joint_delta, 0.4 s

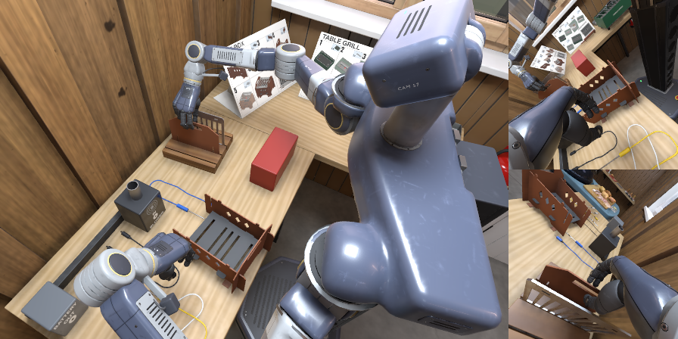R joints 47 80 -89 45 119 -83 -91, 563 -315 1021, 0 0 -100, 8 100 0, 22, tips 15 29 125, 24 65 125, 7 66 125, -10 40 66, -21 39 59. L joints 60 66 -70 97 104 -101 -69, 386 203 1091, 0 0 -100, 31 95 0, 22, tips 15 -28 124, 24 -66 125, 6 -65 125, -10 -40 66, -22 -39 59. Torso joints 692. Base. Camera 210 400 1793, 9 -60 -80, -97 -25 8

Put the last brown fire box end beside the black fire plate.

R498494492497502509493501t500500500i501500500m500501500r500500500l500500499 L499503503500503499503499t500500500i500500500m500500500r500500499l500500500 T497 B500500500
